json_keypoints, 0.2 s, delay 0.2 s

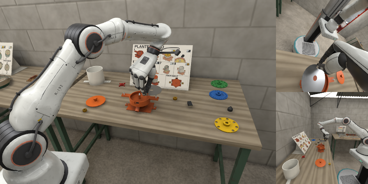R 526 -308 160, 8 8 -99, -81 58 -2, 0, tips 21 56 176, 23 75 178, 9 64 89, -14 61 79, -31 60 72. Base. Camera -239 -410 627, 84 15 -52, 13 -99 -7
{"arm": {"points": [516.8, -316.9, 279.4, 534.2, -313.7, 160.3, 518.0, -302.0, 159.9], "thumb": [21.1, 55.6, 176.0], "index": [23.4, 74.6, 178.0], "middle": [9.2, 63.7, 89.2], "ring": [-14.2, 61.5, 79.2], "little": [-31.5, 59.7, 72.3]}, "base": [0.0, 0.0, 0.000]}

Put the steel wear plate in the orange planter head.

{"arm": {"points": [541.1, -274.8, 274.4, 556.8, -266.7, 155.3, 538.0, -260.0, 155.0], "thumb": [27.0, 90.5, 160.0], "index": [30.3, 40.2, 160.1], "middle": [9.2, 63.7, 89.0], "ring": [-14.4, 61.8, 78.7], "little": [-30.9, 59.7, 72.3]}}
